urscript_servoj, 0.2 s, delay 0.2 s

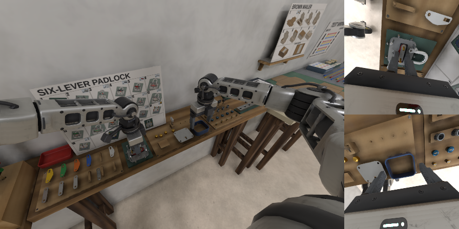R joints 66 58 -74 86 -102 84 -157, 476 -355 54, 0 0 -100, 6 -100 0, 91. L joints 92 -2 -117 67 -77 66 -20, 470 -40 36, 0 0 -100, 100 6 0, 17. Torso joints 406. Base. Camera 117 -36 489, 70 -32 -64, -42 -91 0
servoj([1.1551, 1.0185, -1.2947, 1.5021, -1.7829, 1.4731, -2.7350]) # right
rq_move(44) # right
servoj([1.6019, -0.0373, -2.0489, 1.1749, -1.3379, 1.1482, -0.3549]) # left
rq_move(216) # left
set_torso([0.406])
set_base([0.000, 0.000, 0.0000])

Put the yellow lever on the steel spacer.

servoj([1.1557, 1.0183, -1.2946, 1.5027, -1.7829, 1.4739, -2.7343]) # right
servoj([1.6802, 0.0511, -2.0208, 1.2775, -1.3176, 1.1873, -0.3574]) # left
set_base([0.000, 0.000, -0.0003])
